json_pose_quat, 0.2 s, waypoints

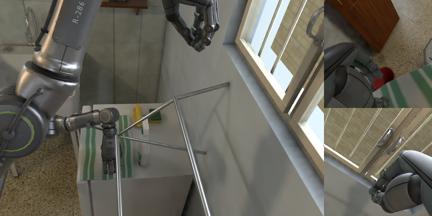R 669 3 920, 28 0 -96, 96 0 28, 0, tips 18 54 146, 27 61 150, 5 59 148, -15 61 145, -33 63 130. L 487 319 66, 0 -6 -100, -3 100 -6, 39, tips 17 -27 148, 25 -84 149, 5 -85 149, -15 -85 145, -33 -88 130. Camera 502 -491 1190, 18 72 -67, 98 -15 11
{"right": {"position": [0.669, 0.003, 0.920], "rotation": [0.099, 0.700, 0.700, 0.098], "gripper": 0.000, "thumb": [0.018, 0.054, 0.146], "index": [0.027, 0.061, 0.150], "middle": [0.005, 0.059, 0.148], "ring": [-0.015, 0.061, 0.145], "little": [-0.033, 0.063, 0.130]}, "left": {"position": [0.487, 0.319, 0.066], "rotation": [0.000, -0.017, 0.999, -0.029], "gripper": 0.039, "thumb": [0.017, -0.027, 0.148], "index": [0.025, -0.084, 0.149], "middle": [0.005, -0.085, 0.149], "ring": [-0.015, -0.085, 0.145], "little": [-0.033, -0.088, 0.130]}}

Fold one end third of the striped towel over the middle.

{"right": {"position": [0.668, 0.004, 0.920], "rotation": [0.094, 0.701, 0.701, 0.094], "gripper": 0.001, "thumb": [0.021, 0.077, 0.135], "index": [0.023, 0.045, 0.142], "middle": [0.005, 0.053, 0.145]}, "left": {"position": [0.486, 0.317, 0.060], "rotation": [-0.002, -0.017, 0.999, -0.029], "gripper": 0.040, "thumb": [0.018, -0.027, 0.148], "middle": [0.005, -0.084, 0.149], "ring": [-0.015, -0.085, 0.144]}}
